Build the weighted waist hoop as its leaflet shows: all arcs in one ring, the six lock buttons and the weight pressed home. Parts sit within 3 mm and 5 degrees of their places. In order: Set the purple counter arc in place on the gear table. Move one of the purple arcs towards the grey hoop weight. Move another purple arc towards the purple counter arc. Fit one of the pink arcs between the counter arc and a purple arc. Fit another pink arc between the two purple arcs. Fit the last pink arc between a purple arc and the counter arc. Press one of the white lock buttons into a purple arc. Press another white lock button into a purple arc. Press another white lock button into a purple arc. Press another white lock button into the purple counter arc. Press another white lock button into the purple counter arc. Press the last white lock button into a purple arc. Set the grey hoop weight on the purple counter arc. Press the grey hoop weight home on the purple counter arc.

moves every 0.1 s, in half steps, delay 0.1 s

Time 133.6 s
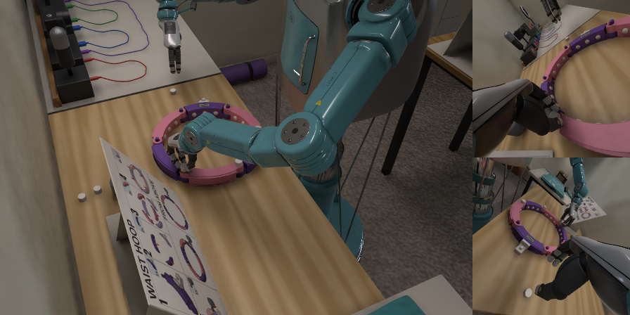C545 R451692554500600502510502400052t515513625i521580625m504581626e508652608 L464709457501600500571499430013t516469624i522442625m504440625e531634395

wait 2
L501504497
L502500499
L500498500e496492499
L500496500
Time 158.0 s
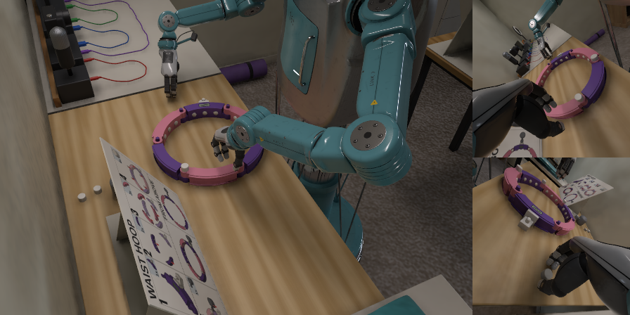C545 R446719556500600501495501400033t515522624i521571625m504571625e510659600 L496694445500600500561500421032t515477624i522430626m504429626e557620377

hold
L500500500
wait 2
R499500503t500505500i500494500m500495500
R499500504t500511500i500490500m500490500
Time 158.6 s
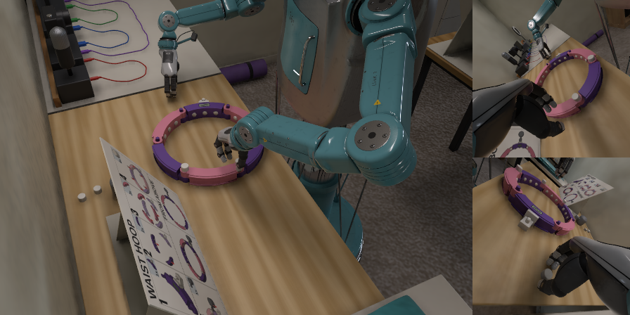C545 R446719556500600502495502400033t515522624i521571625m504571625e510659601 L498694445500600500561500420032t515477624i522430626m504429626e558620377

Rt500503499i500498499m499500500
Rt500510498i500494498m500498499
Rt500501500i500497500m500497500
Ri500498501m500496501
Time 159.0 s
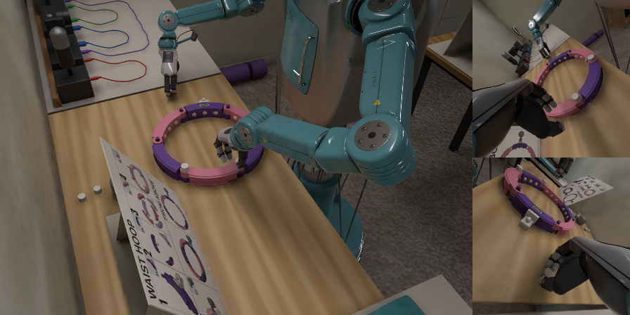C545 R445719557500600502495502400021t515529623i521565625m504567625e510658601 L497694445500600500561500420032t515477624i522430626m504429626e558620377

Rt500495501i500504501m500497501
Rt500501500i500499500m500501500
Rt501508499i500494499m500498499
Rt501514496i499489497m500496498
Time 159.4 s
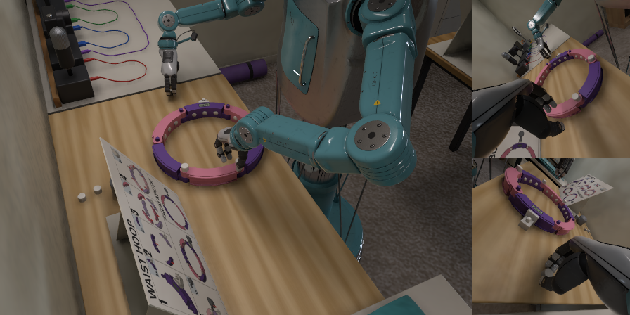C545 R445719557500600502495502400019t515530624i521564625m504564625e510658601 L497694445500600500561500420032t515477624i522430626m504429626e558620377

Rt501516495i499489496m500495498
Rm500495498
Rt501515495i500489496m500494498
Rt502515495
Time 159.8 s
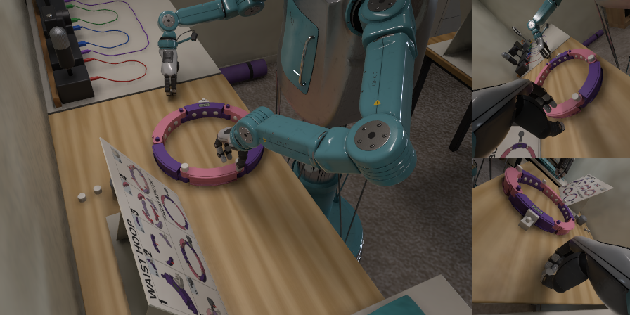C545 R445719557500600502495502400013t515533623i521560625m504563625e510658601 L497694445500600500561500420032t515477624i522430626m504429626e558620377

Rt502516495
R498492501m501494498
R498474501t502517494i499489496
R500450500m501493498
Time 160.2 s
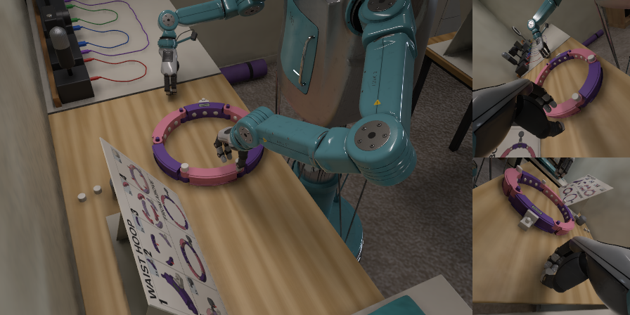C545 R445719557500600502495502400012t515533624i522560625m504562625e510658601 L497694445500600500561500420032t515477624i522430626m504429626e558620377

R506430498
R520428489t501518494i499488496m500493497
R541446472500504500500
R560470459499506498500t501517494i499489496
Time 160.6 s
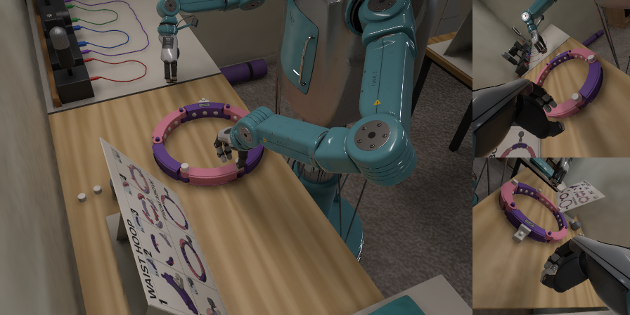C545 R448704555500600502495502400012t516533624i522560625m504562625e511655606 L497694445500600500561500420032t515477624i522430626m504429626e558620377

R569486454499506498500t502516494
R571496453500506500500t502516495i499491497
R571502453498506501500t501515495m500494498
R572502451497504499500e547520495
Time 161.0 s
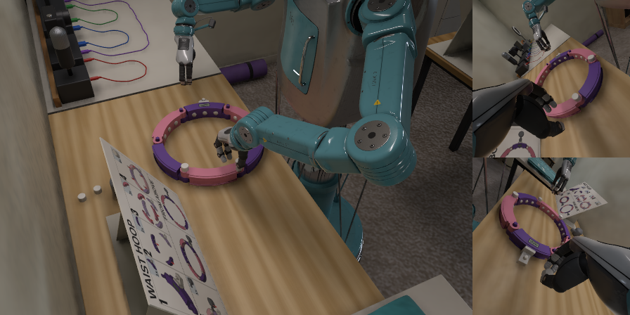C545 R462702546500600502490502401012t516533624i521559625m504562625e519657609 L497694445501600500561500420032t515477624i522430626m504429626e558620377

R574502450499504498500i499491497
R572500451500506500500t501514496
R570500450500506500500i499492497
R570500452499506498500t501513496m501495498
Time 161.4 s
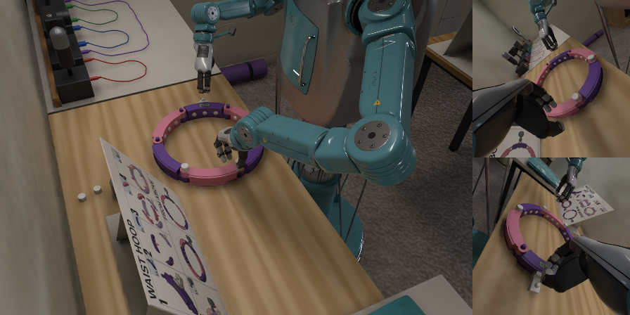C545 R478702535500600502486502401012t515533624i521560625m504562625e529661608 L497694445501600500561500420032t515477624i522430626m504429626e558620377

R574500450499506498500
R564506458t501512496i500493498
R547514470498502501500
R526518483498502501500
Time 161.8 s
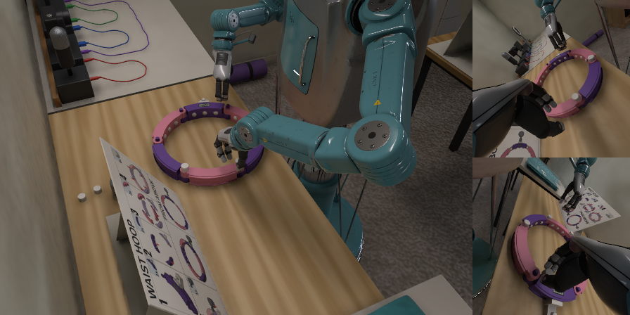C545 R492703526501600502482502402013t515533624i521560625m504562625e537664604 L498694445500600500561500420032t515477624i522430626m504429626e558620377

R511516494500502500500
R504512499
R500506500
R498502501e504502494
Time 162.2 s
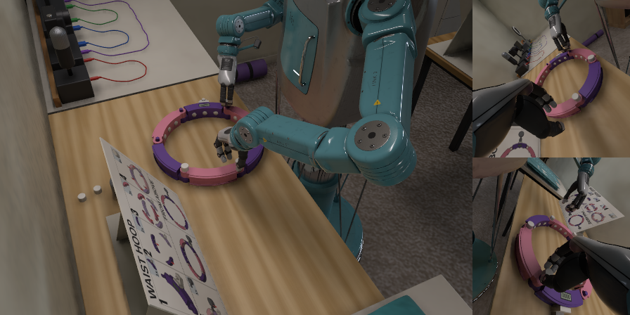C545 R494706524501600501481501402013t515533624i521560625m504562625e541665603 L497694445500600500561500420032t515477624i522430626m504429626e558620377

hold
hold
hold
R501502502501500502500
R501502504501500504500
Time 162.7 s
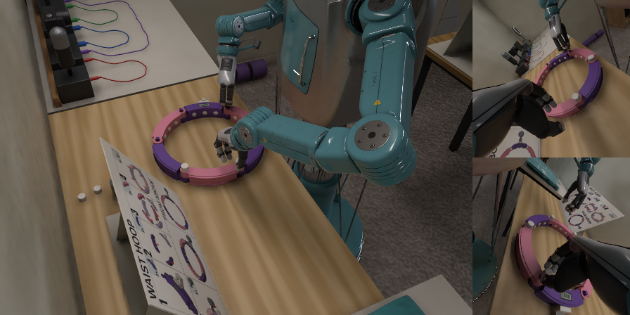C545 R494706524501600501481501402013t515533624i521560625m504562625e541665602 L497694445500600500561500420032t515477624i522430626m504429626e558620377

R501502504503500503500
R501502502503500503500
R500504500501500502500
R500506500
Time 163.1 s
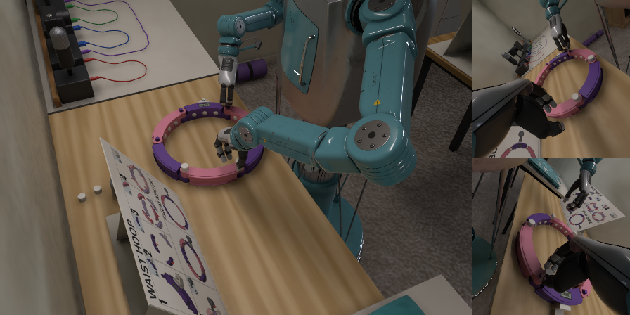C545 R494706525498600503481503402013t515533624i521560625m504562625e542665603 L497694445500600500561500420032t515477624i522430626m504429626e558620377

R501508502
R501508502
R500508500
R500508500
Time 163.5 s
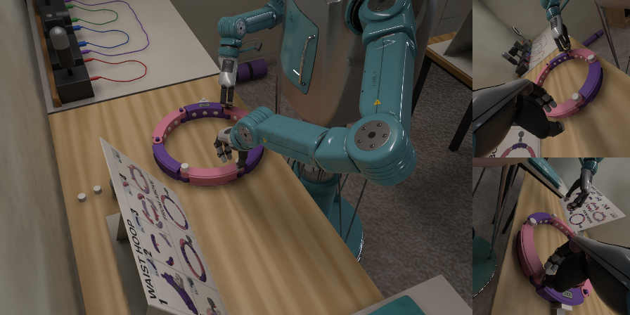C545 R494707525498600503481502402013t515533624i521560625m504562625e543665603 L497694445500600500561500420032t515477624i522430626m504429626e558620377

R500508500
R500506500
hold
hold
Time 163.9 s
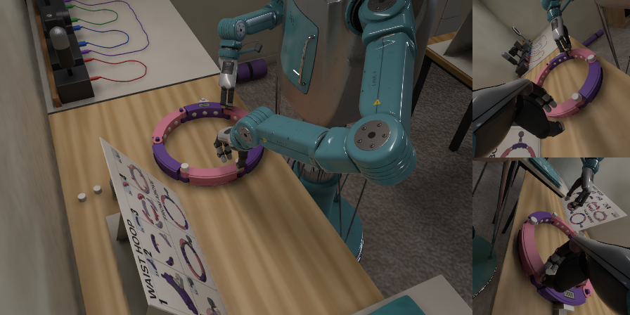C545 R494709525498600503481502402013t515533624i521560625m504562625e543665603 L497694445500600500561500420032t515477624i522430626m504429626e558620377

hold
R500504500t502520493i499488496m500492497
R500506500t503525490i499484494m500490496
R500508500t503526490
R498512501t503527489i499484494m500490496
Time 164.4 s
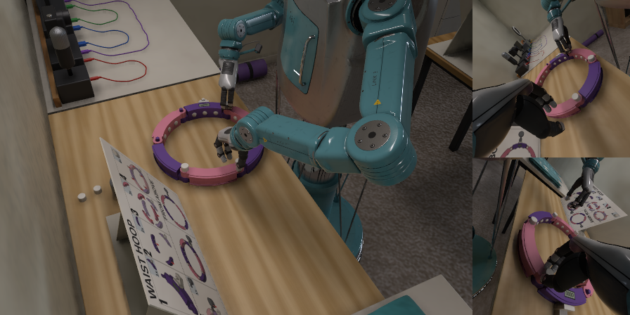C545 R494709525498600503481502402011t516533624i522559625m504562625e543665602 L498694445500600500561500420032t515477624i522430626m504429626e558620377

R498514501
R499514503t503526489i498485494
R499514503t503525490i498487494
Rt502523491i498488495m501491497
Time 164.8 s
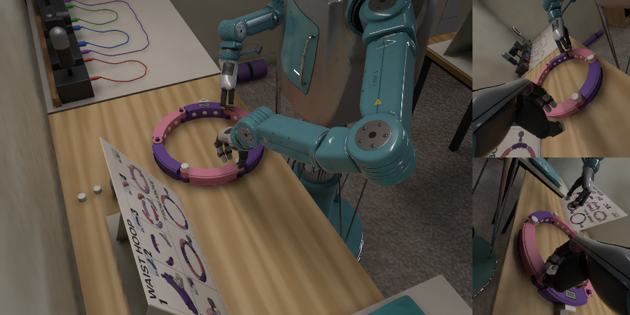C545 R494710525498600502481502402011t516533624i522558625m504561625e543665603 L498694445500600500561500420032t515477624i522430626m504429626e558620377

Rm501492497
Rt502522492i498489496
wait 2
R499508503
R499504503
R499502503
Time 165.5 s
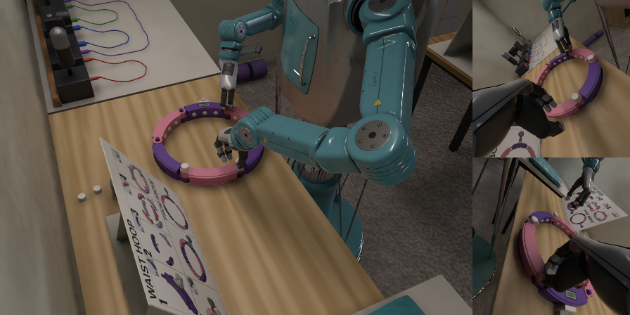C545 R494710525498600502481502402011t516533624i521558625m504561624e543665603 L498694445500600500561500420032t515477624i522430626m504429626e558620377

R499498503
R499496503
R498496501
R499496498t501521492i500489496
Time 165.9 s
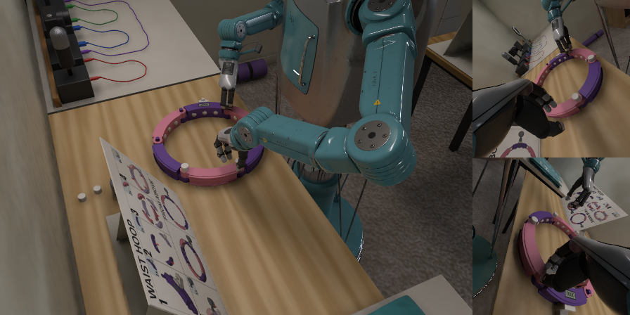C545 R494709525498600503481502402011t516533624i521559625m504562625e543665603 L497694445500600500561500420032t515477624i522430626m504429626e558620377

Rm501492497
R500498500t501520492
Rt501520493
Ri499490496m500492497
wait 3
Rt500519493
R500502500
R500504500
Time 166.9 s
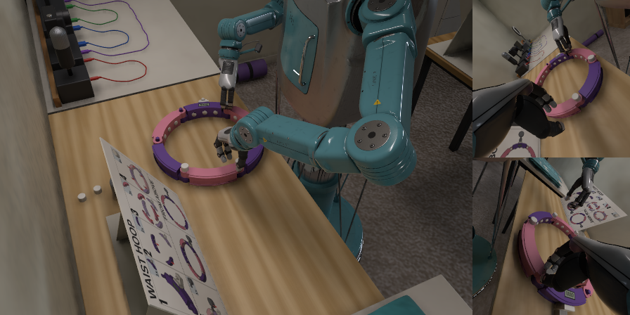C545 R494709525498600503481502402011t516533624i522559625m504562625e543665603 L497694445500600500561500420032t515477624i522430626m504429626e558620377

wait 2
Rt500514496i499493498m500494498
Rt500505498i500498499m500498499
Rt500499500i500501500m500501500
Rt500499500i500501500
Rt500499500i500502500m500502500
Rt500498500i500502500m500503500
Rt500494500i500506500m500506500
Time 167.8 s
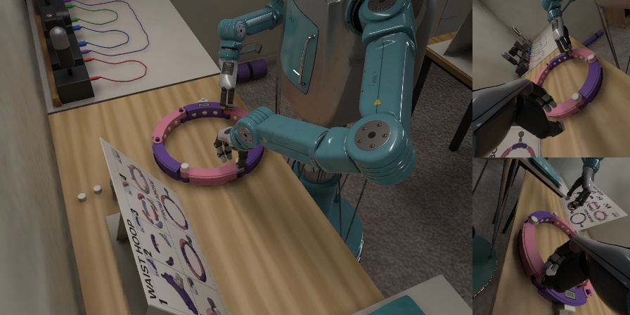C545 R494709525498600503481502402016t516531624i522561625m504564625e543665603 L497694445500600500561500420032t515477624i522430626m504429626e558620377

Ri500506500
Rm500502500
Ri499503500
Rt499500500
hold
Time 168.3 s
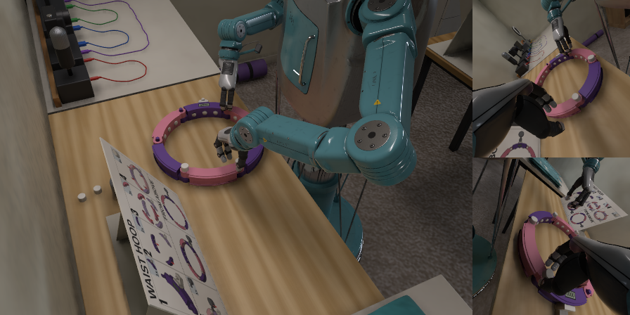C545 R494709525498600503481502402027t516525624i521568625m504568625e543665603 L497694445500600500561500420032t515477624i522430626m504429626e558620377

hold
R500488500t500497500i500503500m500503500
R500476500
R500460500
R500450500
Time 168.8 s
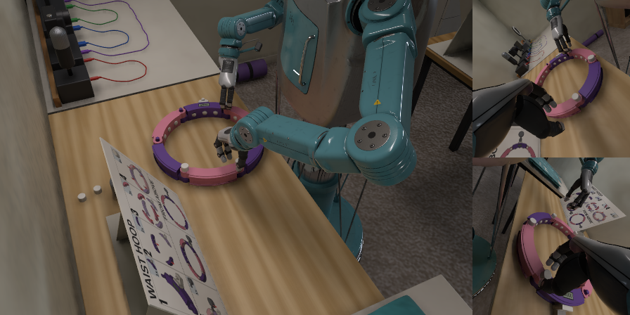C545 R494707525498600503481502402031t515524624i521570625m504570625e542665603 L497694445500600500561500420032t515477624i522430626m504429626e558620377

R500452500
R500462500
R500476500e494502496
R500486500e498504494
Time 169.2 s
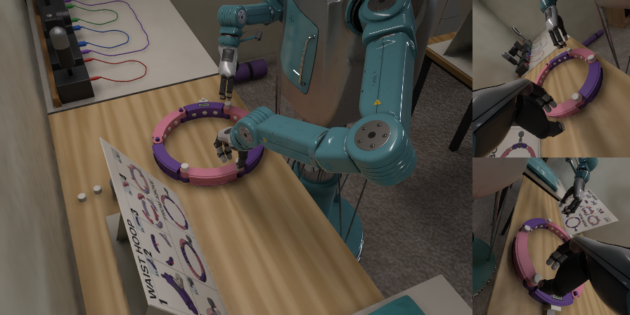C545 R494697525498600503481502402033t515522624i521571625m504571625e539665604 L497694445500600500561500420032t515477624i522430626m504429626e558620377

hold
R500498500
hold
hold
B500500502
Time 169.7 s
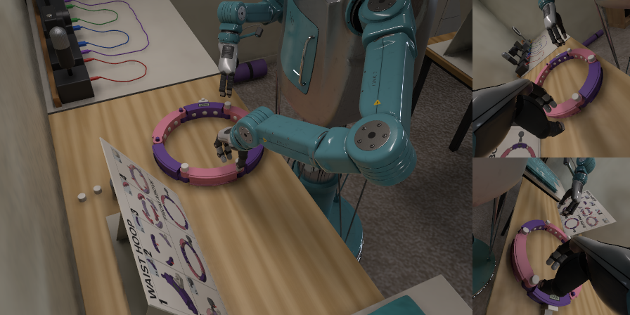C545 R494695525498600503481502402033t515522624i521571625m504571625e539665603 L497694445500600500561500420032t515477624i522430626m504429626e558620377

B500500509
B500500519
B500500529
B500500538
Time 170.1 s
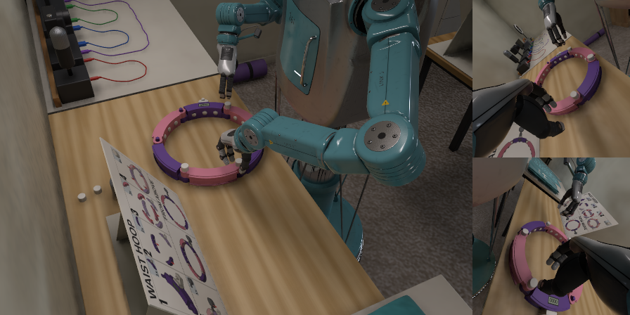C545 R493696522498600503485502401033t515522624i521571625m504571625e536665602 L500694442500600500564500423032t515477624i522430626m504429626e562620376

B500500547
B500500555
B500500562
B500500567
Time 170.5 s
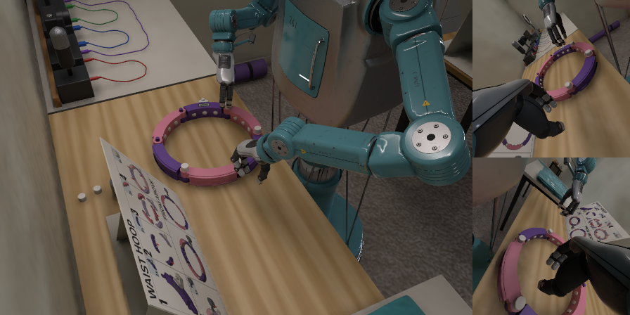C545 R492696510498600502500502400033t515522624i521571625m504571625e524665596 L511694432500600500575500433032t515477624i522430626m504429626e580620376

B500500572
B500500576
B500500578
B500500579
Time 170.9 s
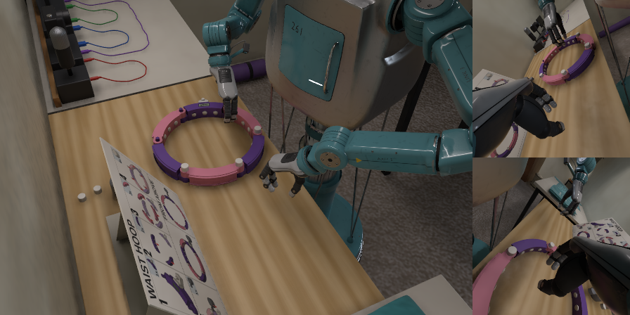C545 R494696493497600502523502403033t515522624i521571625m504571625e506665584 L530694421500600500588500452032t515477624i522430626m504429626e609620382

B500500579
B500500578
B500500575
B500500571
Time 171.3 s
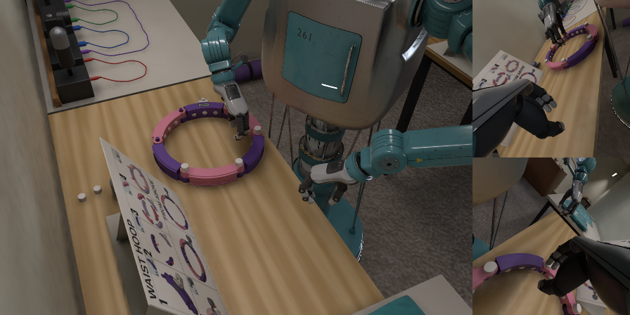C545 R500696475497600501545502411033t515522624i521571625m504571625e490665567 L552694414500600500597500474032t515477624i522430626m504429626e639620395

B500500566
B500500560
B500500553
B500500545
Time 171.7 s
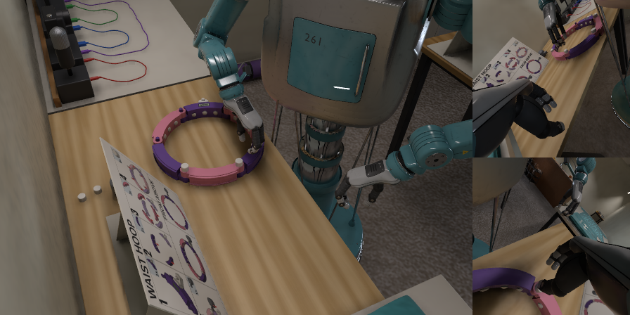C545 R508696462497600500562502421033t515522624i521571625m504571625e480665549 L572694412500600500600500494032t515477624i522430626m504429626e661620411

B500500536
B500500526
B500500517
hold
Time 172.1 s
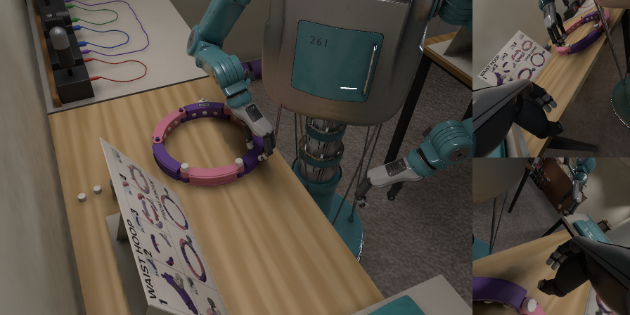C545 R514696456497600500569502428033t515522624i521571625m504571625e476665538 L581694413500600500600500504032t515477624i522430626m504429626e671620422

hold
hold
hold
hold
R483500506500504500500
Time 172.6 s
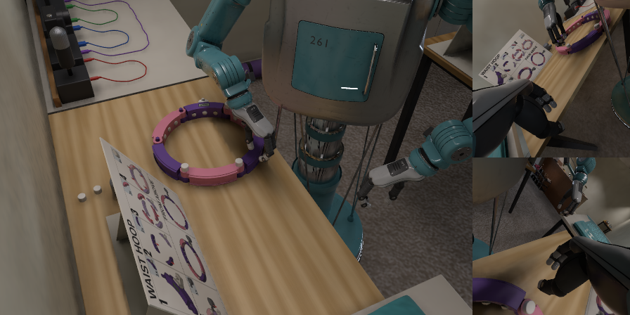C545 R514696456497600500570502428033t515522624i521571625m504571625e476665537 L582694413500600500600500504032t515477624i522430626m504429626e672620424

R462498513500508500500
R438498523500514500500
R419498529501518497500
R411498531501520497500e476452561
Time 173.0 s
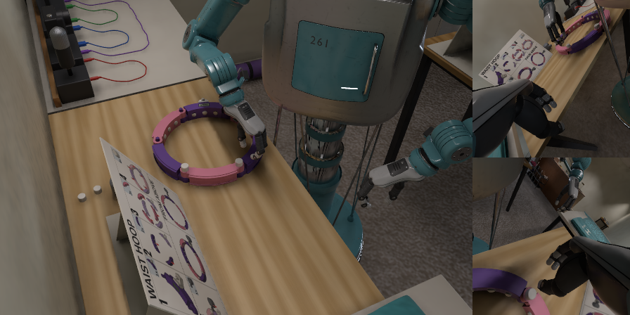C545 R506695459497600500566502425033t515522624i521571625m504571625e472661543 L582694413500600500600500504032t515477624i522430626m504429626e672620424

R413498531500520500500e485456558
R411498531500520500500e490458554
R409498532502520499500e492458547
R408498526502520499500e495466535
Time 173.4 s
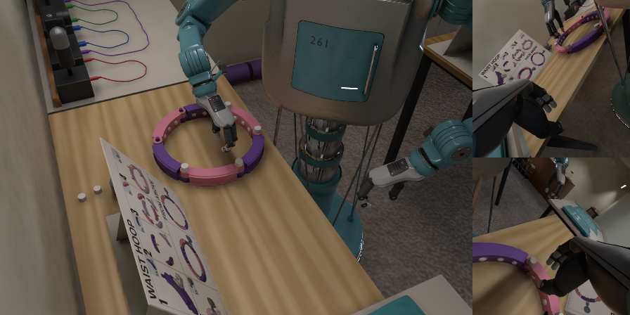C545 R488695465498600501554501416033t515522624i521571625m504571625e468651555 L582694413500600500600500504032t515477624i522430626m504429626e672620424

R407500518500520500500
R406500510500518500500
R404500504500518500500
R406502497501518502500
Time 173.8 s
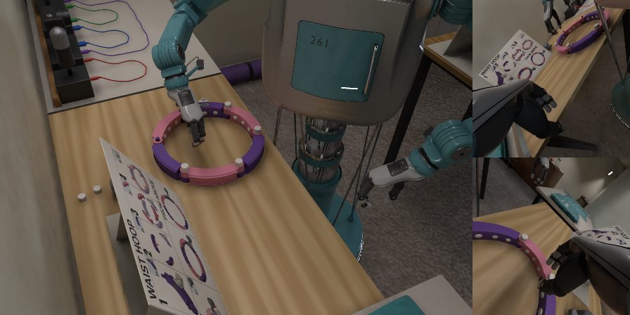C545 R468694470500600501542501409033t515522624i521571625m504571625e467645561 L582694413500600500600500504032t515477624i522430626m504429626e672620424

R409502492501516502500
R410500483500514500500
R408498476500514500500
R409502473501516502500
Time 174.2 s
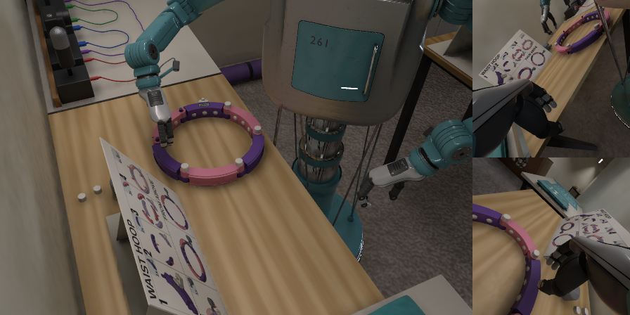C545 R449694468500600501531501405033t515522624i521571625m504571625e462644557 L582694413500600500600500504032t515477624i522430626m504429626e672620424

R410506475501516502500
R408506478500514500500
R406504478500514500500
R410504477501514502500
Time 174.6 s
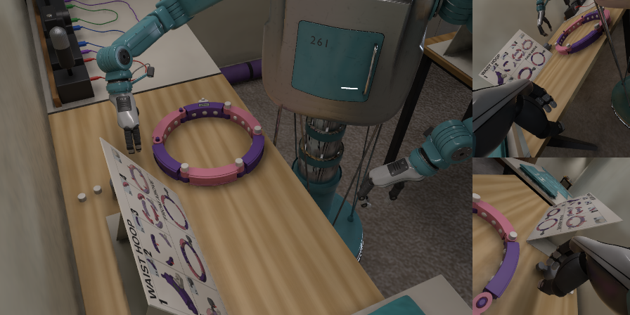C545 R429695463500600502520501402033t515522624i521571625m504571625e455643548 L582694413500600500600500504032t515477624i522430626m504429626e672620424

R417508473501514502500
R429518456501514502500
R443530441499512503500
R464546434499508503500
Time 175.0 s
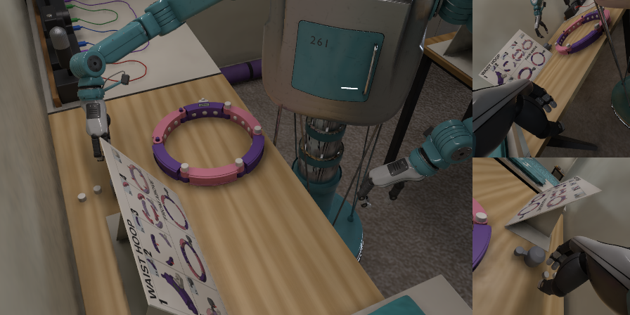C545 R412697457501600502510502401033t515522624i521571625m504571625e449642536 L582694413500600500600500504032t515477624i522430626m504429626e672620424

R480558439501506502500
R493560460
R498552482
R501538496
